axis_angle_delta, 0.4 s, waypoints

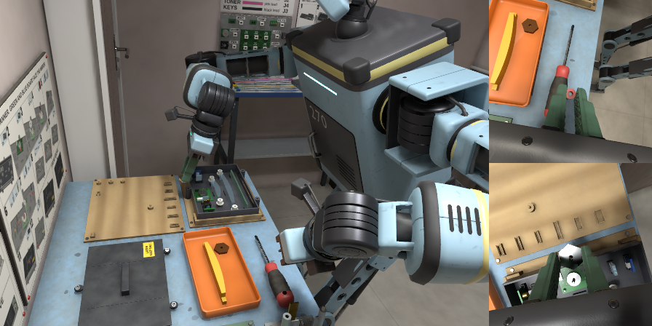R 471 -25 923, 32 -3 -95, -13 -99 -1, 28. L 333 329 949, -2 -59 -81, -100 2 1, 12. Base. Camera 599 758 1399, -30 -82 -48, -95 29 9

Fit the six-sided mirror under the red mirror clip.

right position: -4.6 1.4 -1.7; rotation: 0.02 0.06 1.00 6.4; gripper: 0.0
left position: 0.0 0.0 0.0; gripper: 0.0
base: 0.0 0.0 0.0
